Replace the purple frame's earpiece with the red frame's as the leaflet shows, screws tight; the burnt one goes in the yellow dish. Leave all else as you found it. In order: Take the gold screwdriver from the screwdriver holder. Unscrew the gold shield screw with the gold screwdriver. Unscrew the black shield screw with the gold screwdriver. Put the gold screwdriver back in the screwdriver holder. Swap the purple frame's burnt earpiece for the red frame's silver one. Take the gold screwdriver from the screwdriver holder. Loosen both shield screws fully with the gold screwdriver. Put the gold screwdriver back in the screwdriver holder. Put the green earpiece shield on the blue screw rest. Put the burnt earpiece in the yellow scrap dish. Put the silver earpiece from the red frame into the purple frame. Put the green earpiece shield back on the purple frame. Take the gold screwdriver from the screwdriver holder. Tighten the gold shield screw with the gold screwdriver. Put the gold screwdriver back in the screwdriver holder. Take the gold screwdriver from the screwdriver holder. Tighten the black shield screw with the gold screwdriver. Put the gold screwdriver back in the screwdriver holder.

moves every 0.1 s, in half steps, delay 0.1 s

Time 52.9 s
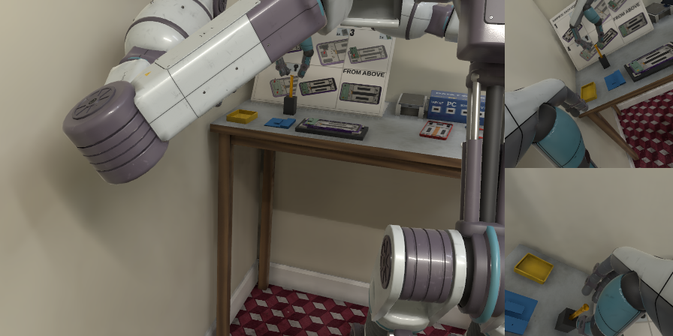C523 R533583639500600500414500551031t522533653i534586654m509583654e654543573 L485581559500600500483500401119t521513652i530370654m506370654e452566431

R500536500t500498500i500499500m500501500
R500534500m500501500e501512496
R500528500
R500516500
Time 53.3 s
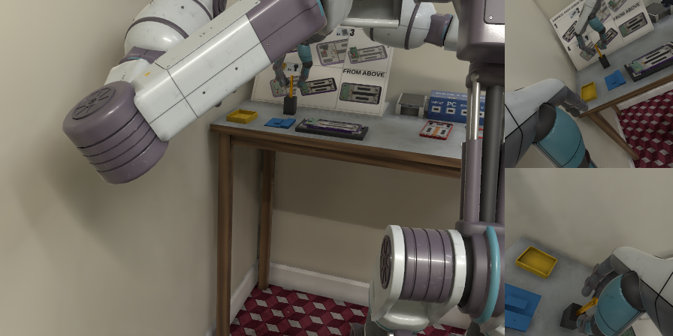C523 R532591639500600499414500551030t522533653i534584654m509583654e654547571 L485581559500600500483500401119t521513652i530370654m506370654e452566431

hold
hold
Ri500499500m500499500
Rt500504500i500496500m500496500
Ri500496500
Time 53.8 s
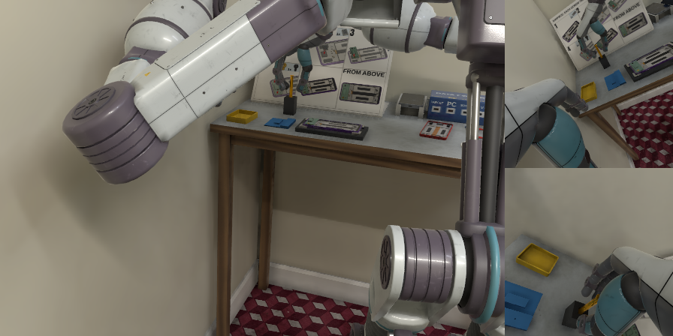C523 R532593639500600500414500551030t522533653i534583654m509583654e654548571 L485581559500600500483500401119t521513652i530370654m506370654e452566431

Ri500496500m500496500
Rt500503500i500496500m500496500
Ri500496500m500496500
Rt500503500i500495500m500496500
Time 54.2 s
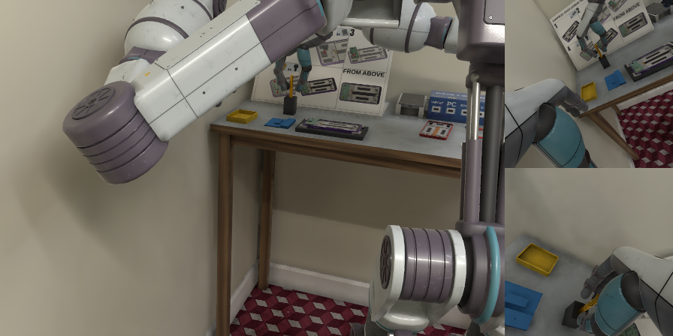C523 R532593639500600500414500551020t522538653i534577654m509577654e654548571 L485581559500600500483500401119t521513652i530370654m506370654e452566431

Rt500503500i500495500m500496500
Rt499503500i500495500m500496500
Rt499503500i500495500m500495500
Rt500503500i500495500m500495500
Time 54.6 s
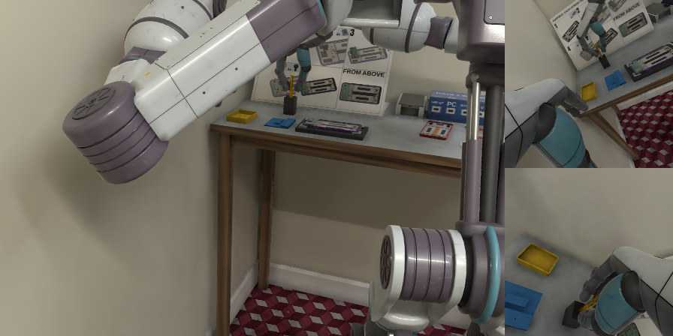C523 R532593639500600500414500551012t522541653i534572655m509573654e654548571 L485581559500600500483500401119t521513652i530370654m506370654e452566431

Rt500503500i500495500m500495500
Rt500504500i500495500m500495500
Rm500496500
Rt500504500
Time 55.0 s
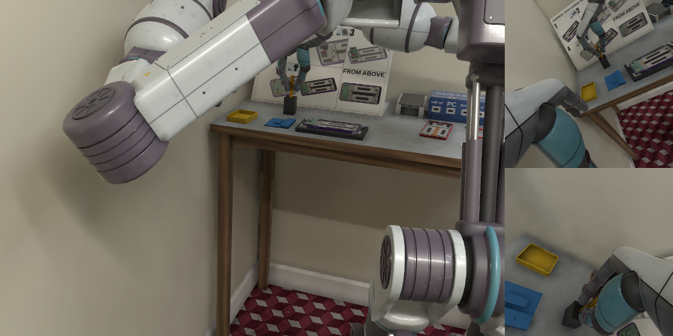C523 R532593639500600500414500551002t521544653i534566655m509567654e654548571 L485581559500600500483500401119t521513652i530370654m506370654e452566431

Rt500502499i499498499m500499499
Rt501508497i499495498m499496498
Rt502514495i498492497m499493496
Rt502515495i498492497
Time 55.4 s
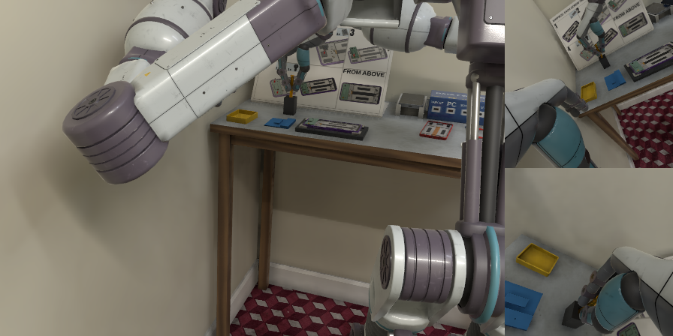C523 R532593639500600500414500551000t522547652i533564654m509565654e654548571 L485581559500600500483500401119t521513652i530370654m506370654e452566431

Rm500494497
hold
hold
Rt500501499i501506501m500505501
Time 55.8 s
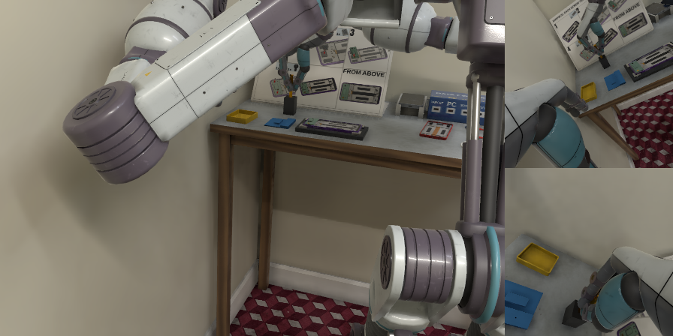C523 R533593639500600500414500551000t523551651i532559653m509562652e654548571 L485581559500600500483500401119t521513652i530370654m506370654e452566431

Rt499482502i503526504m502524503
Rt499471502i502534502m501530503
Rt499470502i501531502m501532502
Ri499516498m499517499
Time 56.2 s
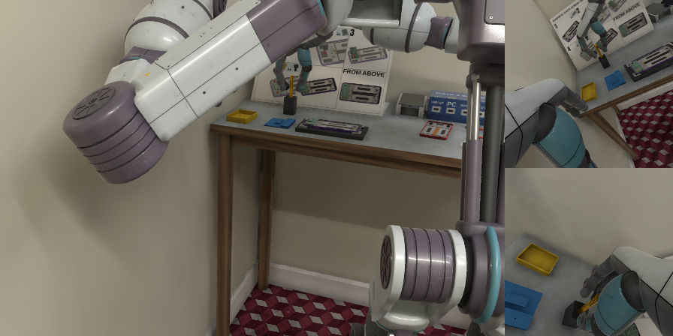C523 R532593639500600500414500551036t522530654i535587656m510587655e654548571 L485581559500600500483500401119t521513652i530370654m506370654e452566431

Ri499507499m499507499
hold
hold
hold
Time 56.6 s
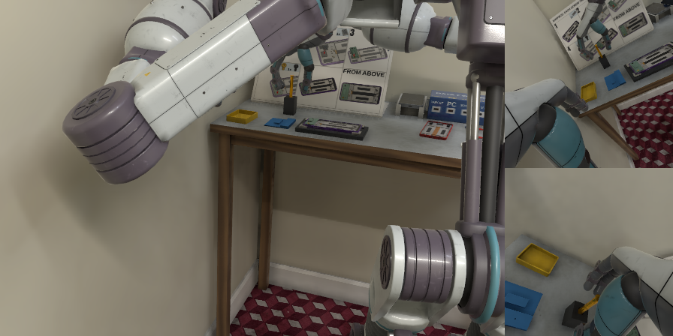C523 R532593639500600500414500551060t521517654i534598655m509598654e654548571 L485581559500600500483500401119t521513652i530370654m506370654e452566431

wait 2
Lm500501500
Li497500500m500518500
Li494500500m500549485
Li493500499m502566457
Li495500499m503552443
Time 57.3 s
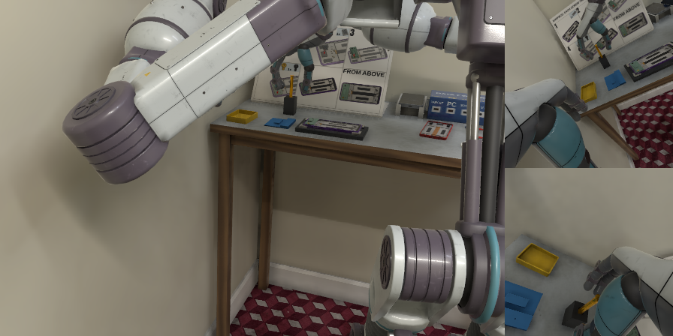C523 R532593639500600500414500551060t521517654i534598655m509598654e654548571 L485581559500600500483500401111t521514652i527371654m506393652e452566431

Lm503524457
hold
Lm500502494
hold
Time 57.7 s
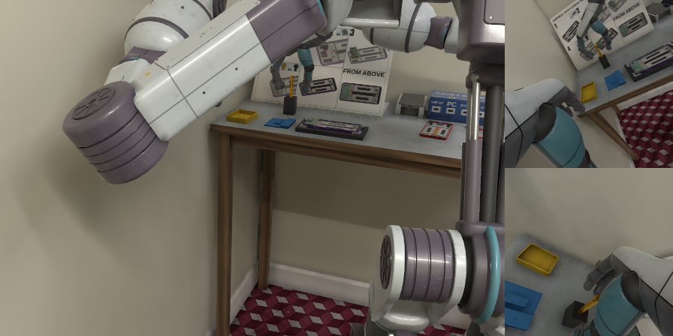C523 R532593639500600500414500551060t521517654i534598655m509598654e654548571 L485581559500600500483500401086t521514652i522371653m509445595e452566431

hold
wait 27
R502496504
R503492507
R504488508
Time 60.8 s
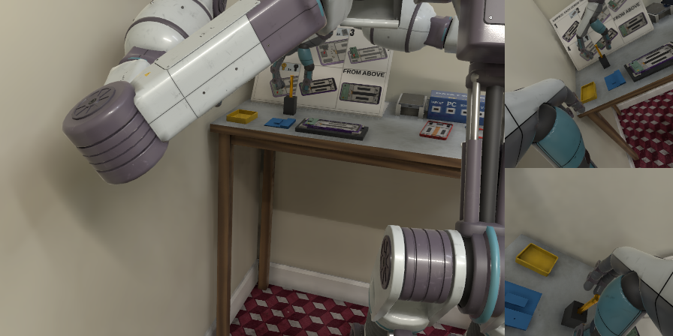C523 R533592639500600500414500551060t521517654i534598655m509598654e654547571 L485581559500600500483500401085t521514652i522371653m508446593e452566431

R504488508
R506488509
R504490508
hold
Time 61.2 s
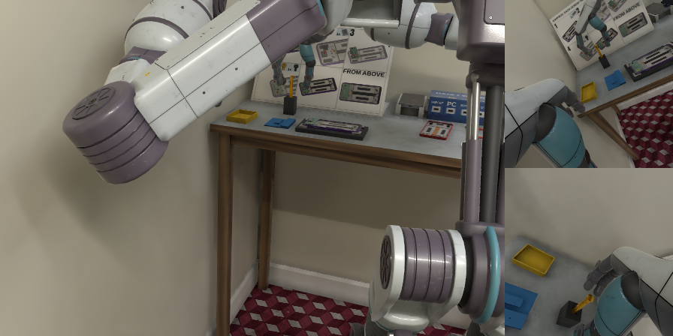C523 R534590641500600500414500551060t521517654i534598655m509598654e654546572 L485581559500600500483500401085t521514652i522371653m508446593e452566431

hold
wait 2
Rt500499500i499502501m500499500
Rt500493501i497510502m499488496
Rt500482501i494516502m498468476
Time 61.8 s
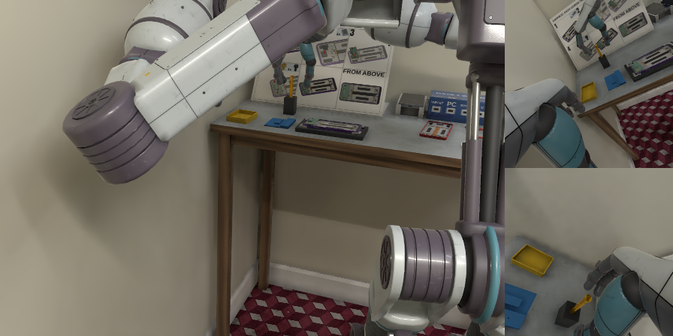C523 R534589641500600500414500551061t521517654i533600655m509598654e654546572 L485581559500600500483500401085t521514652i522371653m508446593e452566431

Rt500474499i491524499m499461454
Rt501479498i493521497m500472449
Rt500487497i494513496m501489465
Ri497505498
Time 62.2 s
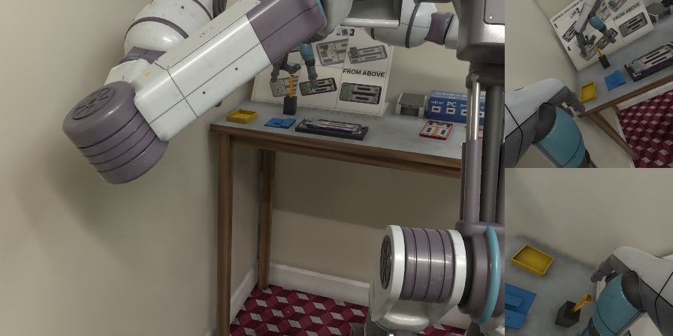C523 R534589641500600500414500551081t522490653i524627654m508556602e654546572 L485581559500600500483500401085t521514652i522371653m508446593e452566431

Rt500497499m500499495
hold
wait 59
Rt500506501i500499500
Rt500510502i500495501
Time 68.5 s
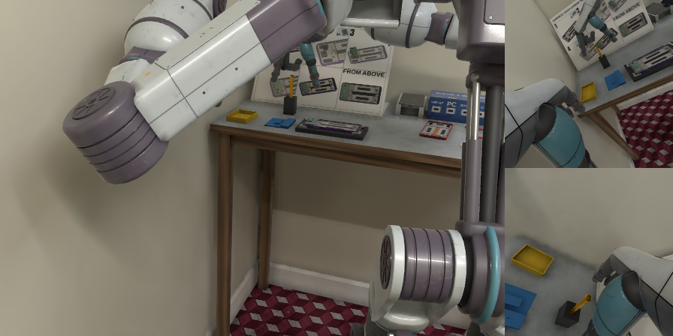C523 R534589641500600500414500551084t521486652i522626654m508554593e654546572 L485581559500600500483500401085t521514652i522371653m508446593e452566431

R500502497t500512501i500493500
R498502496t500511500i500494499
R498502496t500511500i500493499
R497502498t499510500i499493499
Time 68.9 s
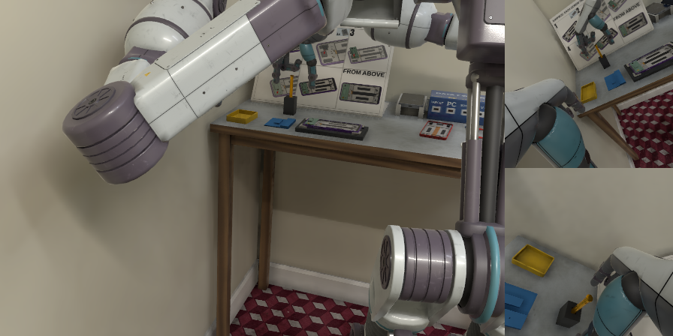C523 R534590641500600500414500551063t522501653i522615655m508554593e654546572 L485581559500600500483500401085t521514652i522371653m508446593e452566431

R497504498t499511500i499491500
R497502498t500511500i500490500
R497502498t500510500i500489500
R497502498t500510500i500489500
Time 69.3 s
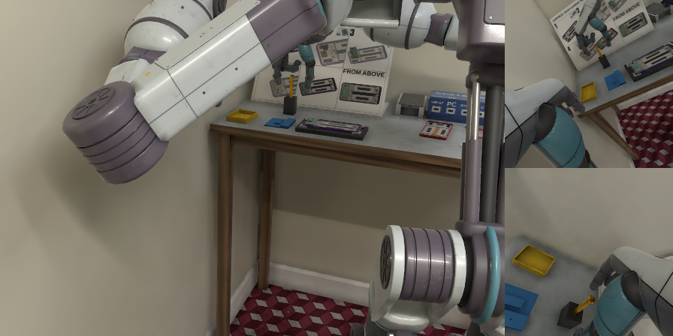C523 R533590640500600500414500551044t521514653i521604655m508554593e654546572 L485581559500600500483500401085t521514652i522371653m508446593e452566431

R497502498t500509500i500489500
R496500499t501509500i501489500
R496500499t500509500i501489500
R497500498t500509500i501489500
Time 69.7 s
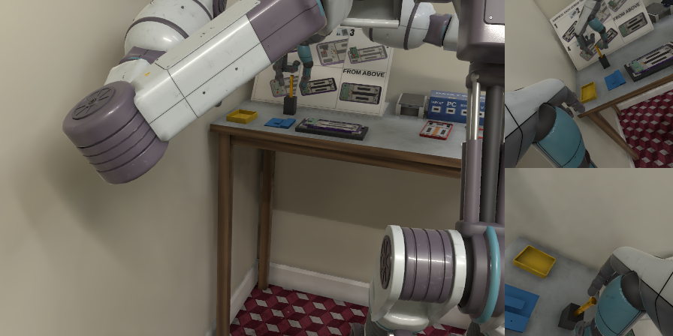C523 R532591640500600500414500551026t521525653i522590655m508554593e653547572 L485581559500600500483500401085t521514652i522371653m508446593e452566431

R498502499t500510500
R498502499t500508500i500495500
R498502499t500504500i500496500
Rt500499500i500498500
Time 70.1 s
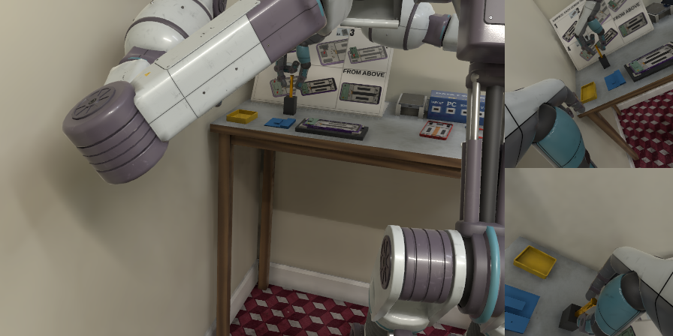C523 R532591640500600500414500551011t521536653i523581655m508554593e653547572 L485581559500600500483500401085t521514652i522371653m508446593e452566431

Rt501504499i501493499m500500498
Rt500501500i500499500m500501500
Rt500504499i500497499m500500499
Rt499500500i500502500m500500501
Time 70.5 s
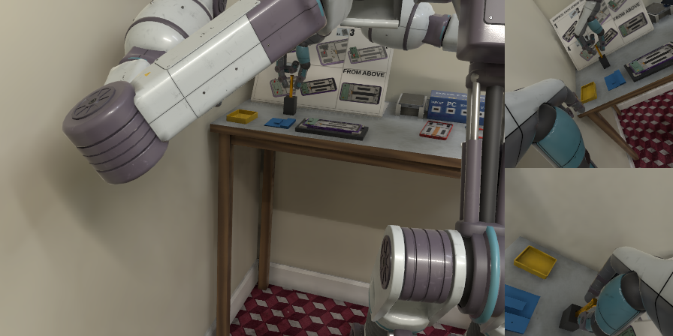C523 R532591639500600500414500551006t521539653i524576654m508554592e653547571 L485581559500600500483500401085t521514652i522371653m508446593e452566431

hold
Rt500499501
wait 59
Rt500503499
Rt500507500i500497501
hold
Ri500495500
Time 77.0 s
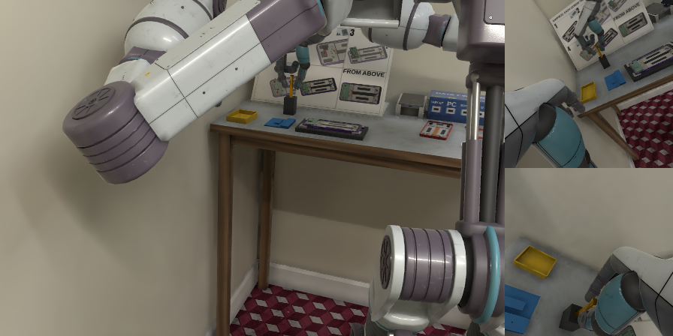C523 R532591639500600500414500551005t521540653i524578655m508554593e653547571 L485581559500600500483500401085t521514652i522371653m508446593e452566431

Rt500500499i501493500
Ri501494500
Ri501494500
Rt501504499i501495498
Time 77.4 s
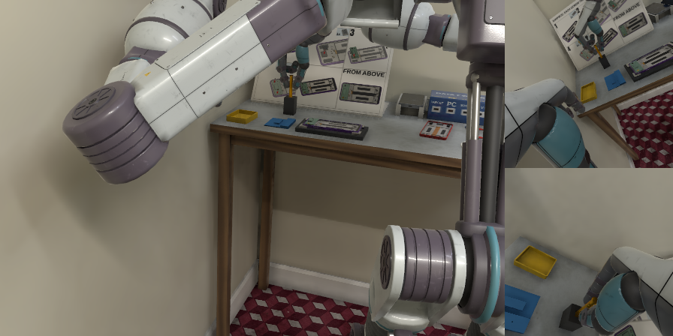C523 R532591639500600500414500551000t521543653i524571656m508554593e653547571 L485581559500600500483500401085t521514652i522371653m508446593e452566431

Rt502514496i502487495m500500497
Rt503524492i504480491m501499496
Rt503526491i504476490
Ri503476489m500500496
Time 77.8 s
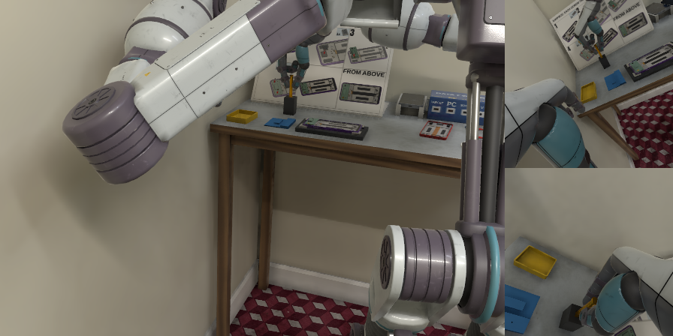C523 R532591640500600500414500551000t520545652i527568655m509554590e653547571 L485581559500600500483500401085t521514652i522371653m508446593e452566431

Rt505523491m500500496
Rm500500496
Rt507523491m500500496
hold
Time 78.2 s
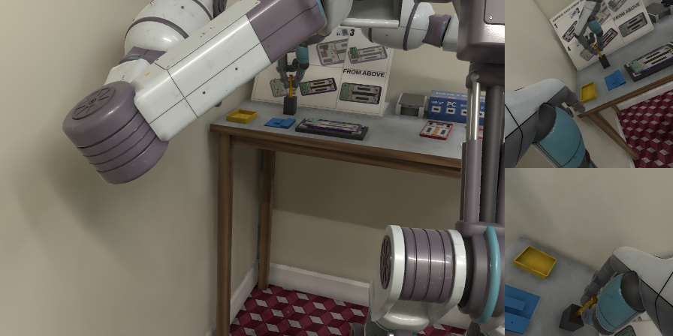C523 R532591640500600500414500551000t518546652i530567655m509554586e653547571 L485581559500600500483500401085t521514652i522371653m508446593e452566431

Rt508523491m500500496
hold
Rt509523491m500501497
hold
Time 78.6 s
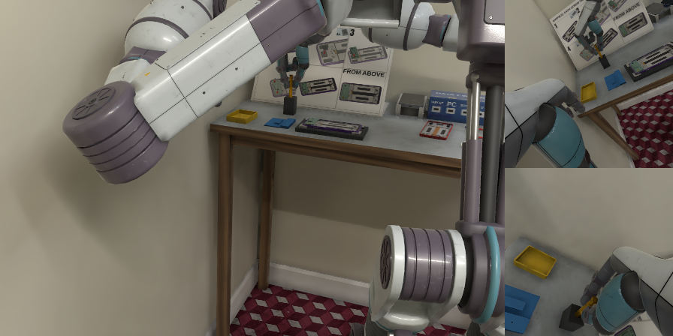C523 R532591640500600500414500551000t519547652i530567655m509554581e653547571 L485581559500600500483500401085t521514652i522371653m508446593e452566431

Rt510523491m500502498
hold
hold
hold
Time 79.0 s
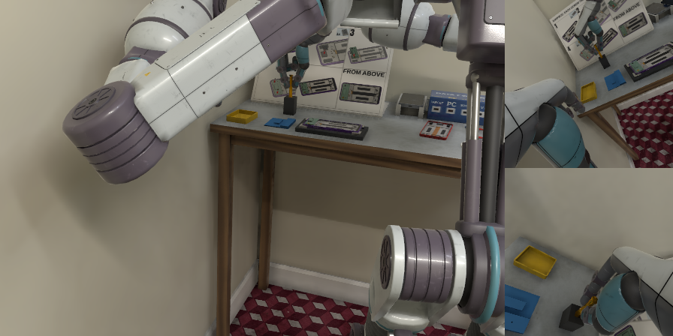C523 R532591640500600500414500551000t519546652i530567655m509556579e653547571 L485581559500600500483500401085t521514652i522371653m508446593e452566431

Rt511523491
hold
hold
hold
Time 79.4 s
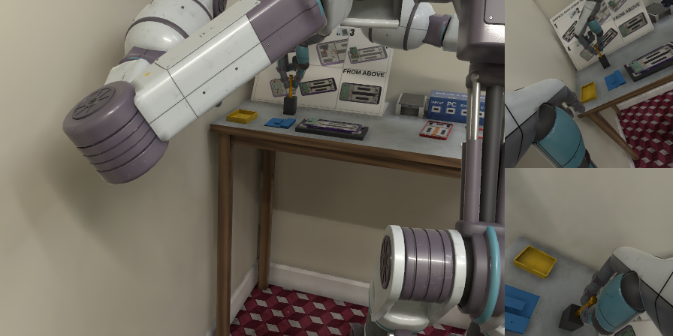C523 R532591640500600500414500551000t520546652i530567655m509556579e653547571 L485581559500600500483500401085t521514652i522371653m508446593e452566431

Rt511524491i499476489
hold
hold
Rt512524491i500476489
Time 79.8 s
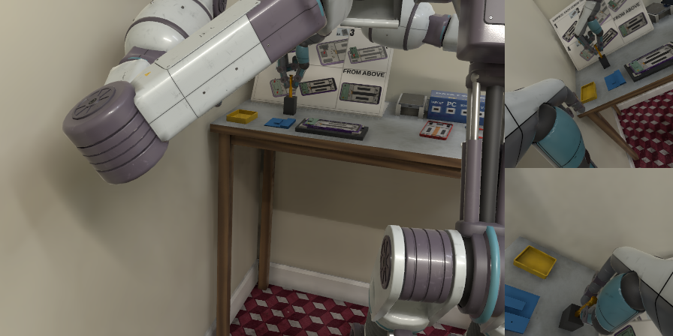C523 R532591640500600500414500551000t521546652i529567655m509556579e653547571 L485581559500600500483500401085t521514652i522371653m508446593e452566431

hold
hold
Ri502477489
hold
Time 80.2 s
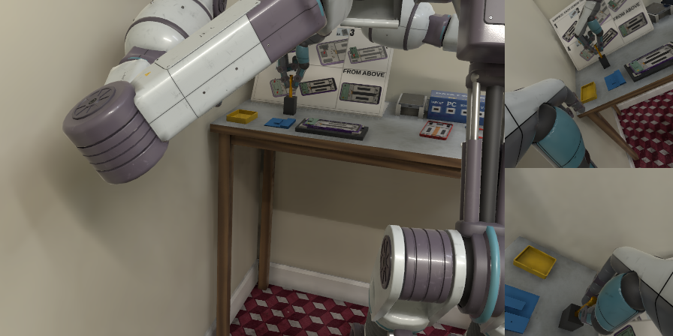C523 R532591640500600500414500551000t523545653i527568655m509556579e653547571 L485581559500600500483500401085t521514652i522371653m508446593e452566431

Rt510525490i503478490
hold
hold
hold
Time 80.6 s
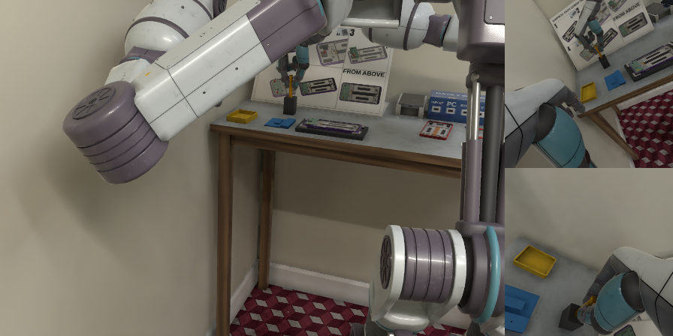C523 R532591640500600500414500551000t525545653i525568655m509556579e653547571 L485581559500600500483500401085t521514652i522371653m508446593e452566431

Rt507525490i504478491
hold
hold
Rt505524491i501475489
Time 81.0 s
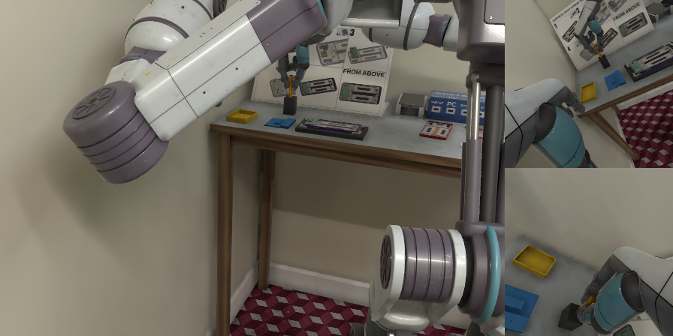C523 R532591640500600500414500552000t526545653i529569655m509556579e653547571 L485581559500600500483500401085t521514652i522371653m508446593e452566431

hold
hold
Rt506525490i504478490
hold
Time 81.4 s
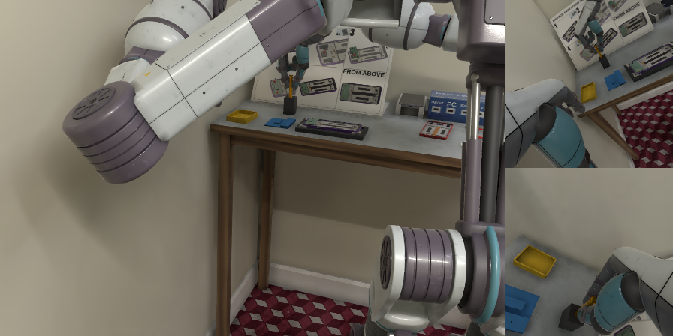C523 R532591640500600500414500551000t525545653i524568655m509556579e653547571 L485581559500600500483500401085t521514652i522371653m508446593e452566431

hold
hold
Rt505524491i504477491
hold
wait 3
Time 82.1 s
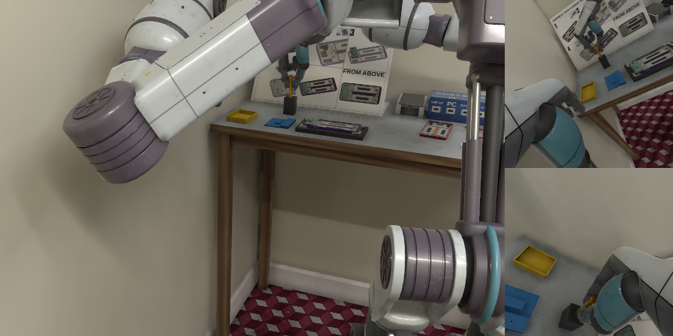C523 R532591640500600500414500551000t525545653i525568655m509556579e653547571 L485581559500600500483500401085t521514652i522371653m508446593e452566431

Rt504524490i504477490
hold
hold
Rt504524491i501475489
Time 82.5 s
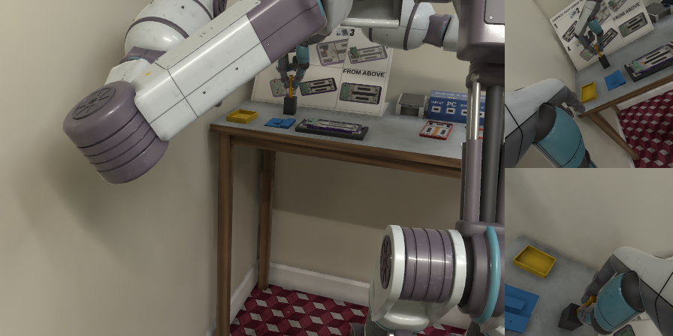C523 R532591640500600500414500552000t525545653i529568655m509556579e653547571 L485581559500600500483500401085t521514652i522371653m508446593e452566431

hold
hold
Ri504477490
hold
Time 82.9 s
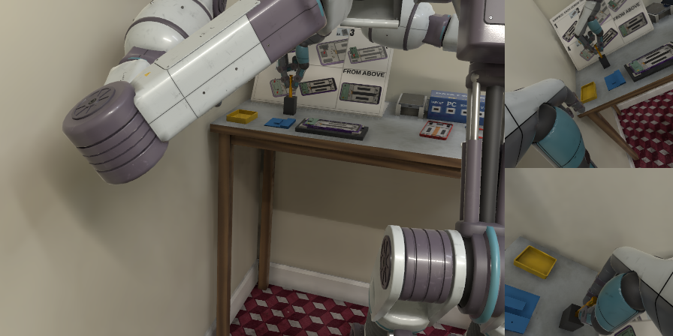C523 R532591640500600500414500551000t523545653i525568655m509556579e653547571 L485581559500600500483500401085t521514652i522371653m508446593e452566431

Rt506520492i501480491
Rt507517494
Rt502512496i495496498
Rt502511497i499497499
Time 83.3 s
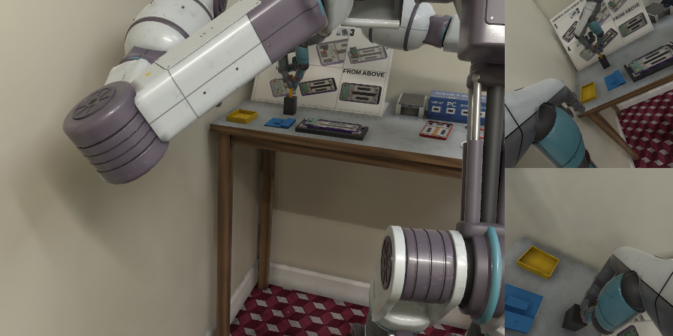C523 R531591638500600499414500551000t520548652i527557651m509556579e653547571 L485581559500600500484500401085t521514652i522371653m508446593e452566431

Rt503511497
Rt502498501i498510504m500498514
Rt502500501
Rt503505499i499506502m500500509
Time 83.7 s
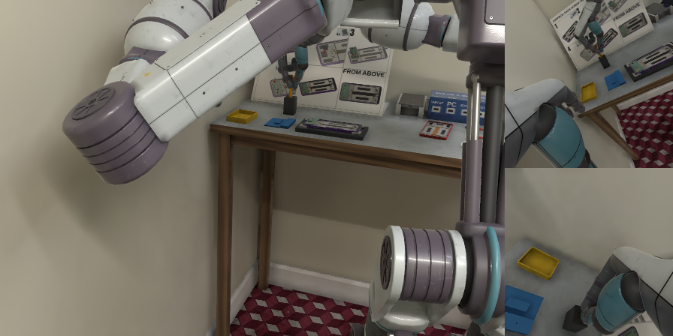C523 R531591638500600499414500551000t519545653i527557651m509553589e653547571 L485581559500600500483500401085t521514652i522371653m508446593e452566431

Rt503512497i500501500m500501498
Rt503513496i500499500m500500496
Rm500500496
Rm500500496
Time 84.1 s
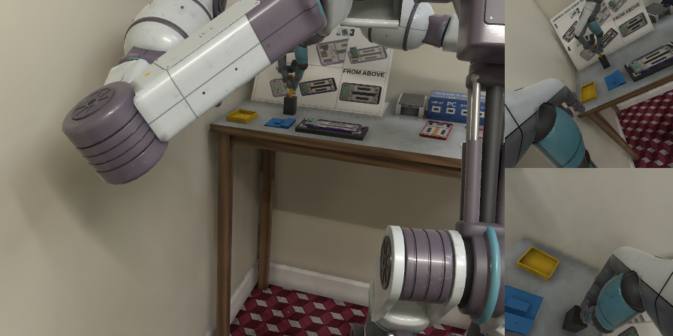C523 R531591638500600499414500551000t520546653i527557651m509554588e653547571 L485581559500600500483500401085t521514652i522371653m508446593e452566431

Rm500500496
Rm500500496
Rm500500496
Rm500500496
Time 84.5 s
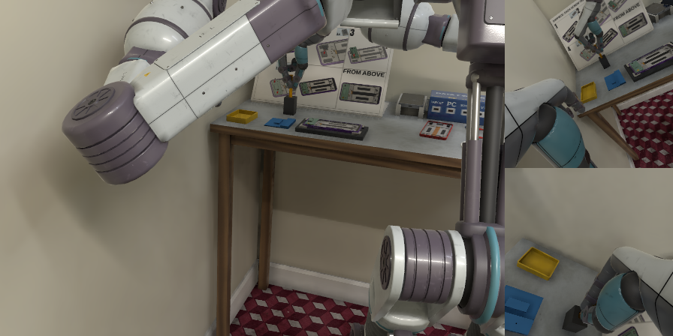C523 R531591638500600499414500551000t520546653i527557651m509554582e653547571 L485581559500600500483500401085t521514652i522371653m508446593e452566431

Rm500501497
hold
Rm500501499
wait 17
Rt503510497i500501500m500500501
Rt502500499i498512503m500499505
